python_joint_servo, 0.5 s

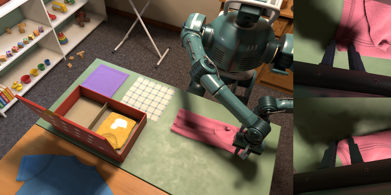R joints 98 -22 -114 49 -65 75 66, 463 161 16, -1 0 -100, 0 -100 0, 26. L joints 98 52 -107 130 86 -74 78, 344 163 15, 3 -7 -100, -1 -100 7, 26. Torso joints 285. Base. Camera 994 -45 946, -55 -25 -79, -40 92 -1
right.servo_j([1.718, -0.378, -1.998, 0.862, -1.136, 1.312, 1.154])
right.gripper.move(0.026)
left.servo_j([1.704, 0.905, -1.865, 2.269, 1.493, -1.295, 1.353])
left.gripper.move(0.026)
torso.move(0.285)
base.move(0.000, 0.000, 0.000)

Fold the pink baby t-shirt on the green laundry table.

right.servo_j([1.720, -0.358, -1.999, 0.888, -1.137, 1.306, 1.158])
right.gripper.move(0.012)
left.servo_j([1.697, 0.884, -1.862, 2.262, 1.493, -1.293, 1.368])
left.gripper.move(0.012)
